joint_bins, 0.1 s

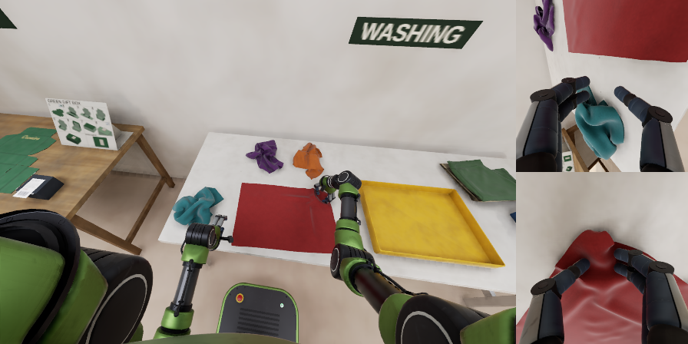R joints 10 22 70 34 -69 118, 642 -266 17, 2 -2 -100, -70 -71 0, 34, tips 0 -26 145, 12 25 146, -12 25 146. L joints 0 -30 130 1 -92 -3, 388 214 81, 74 -4 -67, -67 3 -74, 35, tips 0 26 145, 12 -25 146, -12 -25 146. Torso joints 643. Base. Head 8 52. Camera 105 11 862, 61 9 -79, 14 -99 0

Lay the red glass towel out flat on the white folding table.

128 128 128 128 128 128 73 128 135 126 128 122 127 128 122 127 128 128 128 128 128 128 70 128 128 128 128 128 128 128 128 128 128 128 128 128 128 128
